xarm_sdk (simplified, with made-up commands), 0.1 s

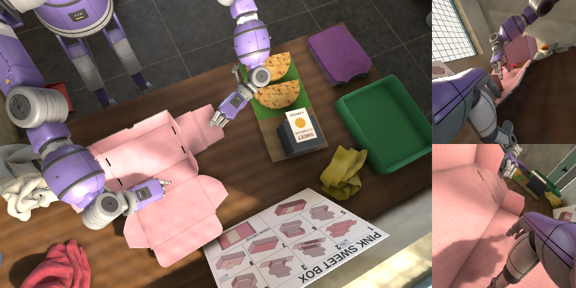R 652 -48 31, 0 0 -100, 0 100 0, 70, tips 15 -12 123, 15 103 124, 6 44 74, -10 40 66. L 528 248 20, 4 -55 -83, -43 74 -52, 30, tips 17 -15 107, 16 -77 108, 7 -44 74, -10 -40 67. Base. Camera 776 39 843, -20 20 -96, 49 87 8
right.set_servo_cartesian([652.0, -48.2, 30.6, -179.9, 0.1, 179.8])
right.set_gripper_position(622)
right.move_thumb(15.1, -11.8, 122.9)
right.move_index(15.2, 103.4, 124.5)
right.move_middle(6.2, 43.6, 74.1)
right.move_ring(-10.0, 40.2, 66.2)
left.set_servo_cartesian([528.0, 248.0, 19.7, -148.2, -12.0, -157.6])
left.set_gripper_position(270)
left.move_thumb(16.6, -15.0, 107.1)
left.move_index(16.0, -77.3, 107.7)
left.move_middle(6.6, -43.6, 74.3)
left.move_ring(-10.0, -40.1, 66.6)
base.move(0.0, 0.0, 0.0)

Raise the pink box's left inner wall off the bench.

right.set_servo_cartesian([652.6, -48.4, 29.9, -179.9, 0.1, 179.8])
right.set_gripper_position(625)
right.move_thumb(15.7, -12.1, 122.9)
right.move_index(15.2, 105.4, 123.6)
right.move_middle(6.2, 43.6, 74.2)
right.move_ring(-9.9, 40.3, 66.2)
left.set_servo_cartesian([539.3, 221.2, 18.1, -145.5, -13.0, -158.1])
left.set_gripper_position(269)
left.move_thumb(16.0, -12.7, 105.0)
left.move_index(15.8, -78.1, 107.2)
left.move_middle(6.4, -43.6, 74.6)
left.move_ring(-10.1, -40.4, 65.9)
base.move(0.1, 0.0, 0.0)
